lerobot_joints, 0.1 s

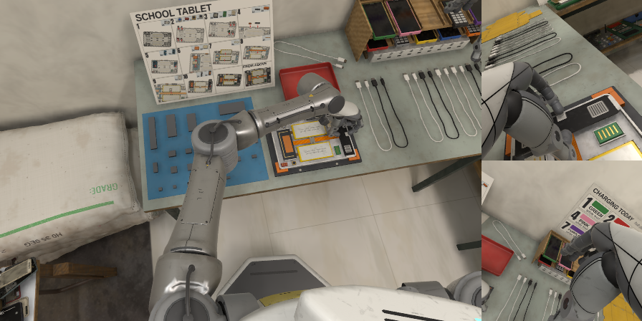R joints 83 81 -42 96 -95 92 -145, 592 -324 466, 0 0 -100, 100 0 0, 104, tips 9 -10 133, 25 112 135, 7 113 135, -11 113 131. L joints 72 9 -73 66 100 -49 -20, 589 -219 20, -27 -9 -96, -12 99 -6, 14, tips 16 -29 122, 18 -70 124, 7 -48 72, -11 -45 64. Torso joints 732. Base. Camera 159 132 956, 36 -1 -93, -6 -100 -1
{"right_j1.pos": 82.5, "right_j2.pos": 80.9, "right_j3.pos": -41.6, "right_j4.pos": 96.1, "right_j5.pos": -95.5, "right_j6.pos": 91.9, "right_j7.pos": -145.4, "right_grip.pos": 100, "right_thumb_x.pos": 8.8, "right_thumb_y.pos": -9.9, "right_thumb_z.pos": 133.1, "right_index_x.pos": 24.9, "right_index_y.pos": 112.2, "right_index_z.pos": 134.9, "right_middle_x.pos": 6.5, "right_middle_y.pos": 112.7, "right_middle_z.pos": 135.3, "right_ring_x.pos": -11.4, "right_ring_y.pos": 113.1, "right_ring_z.pos": 131.4, "left_j1.pos": 71.9, "left_j2.pos": 8.7, "left_j3.pos": -72.6, "left_j4.pos": 66.1, "left_j5.pos": 99.8, "left_j6.pos": -49.2, "left_j7.pos": -20.4, "left_grip.pos": 13, "left_thumb_x.pos": 16.1, "left_thumb_y.pos": -28.9, "left_thumb_z.pos": 122.1, "left_index_x.pos": 18.2, "left_index_y.pos": -70.4, "left_index_z.pos": 124.2, "left_middle_x.pos": 6.9, "left_middle_y.pos": -47.6, "left_middle_z.pos": 71.7, "left_ring_x.pos": -10.8, "left_ring_y.pos": -45.3, "left_ring_z.pos": 63.7, "t1.pos": 731.9, "forward.pos": 0.0, "left.pos": 0.0, "turn_left.pos": 0.0}

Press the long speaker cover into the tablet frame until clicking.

{"right_j1.pos": 82.5, "right_j2.pos": 80.9, "right_j3.pos": -41.6, "right_j4.pos": 96.0, "right_j5.pos": -95.5, "right_j6.pos": 91.9, "right_j7.pos": -145.5, "right_grip.pos": 100, "right_thumb_x.pos": 8.8, "right_thumb_y.pos": -9.9, "right_thumb_z.pos": 133.1, "right_index_x.pos": 24.9, "right_index_y.pos": 112.2, "right_index_z.pos": 134.9, "right_middle_x.pos": 6.5, "right_middle_y.pos": 112.7, "right_middle_z.pos": 135.4, "right_ring_x.pos": -11.4, "right_ring_y.pos": 113.0, "right_ring_z.pos": 131.4, "left_j1.pos": 71.8, "left_j2.pos": 8.6, "left_j3.pos": -72.6, "left_j4.pos": 65.9, "left_j5.pos": 99.8, "left_j6.pos": -49.3, "left_j7.pos": -20.6, "left_grip.pos": 0, "left_thumb_x.pos": 14.6, "left_thumb_y.pos": -36.3, "left_thumb_z.pos": 120.0, "left_index_x.pos": 19.1, "left_index_y.pos": -62.8, "left_index_z.pos": 121.2, "left_middle_x.pos": 6.9, "left_middle_y.pos": -48.6, "left_middle_z.pos": 68.5, "left_ring_x.pos": -10.8, "left_ring_y.pos": -46.3, "left_ring_z.pos": 61.7, "t1.pos": 731.8, "forward.pos": 0.0, "left.pos": -0.1, "turn_left.pos": 0.0}
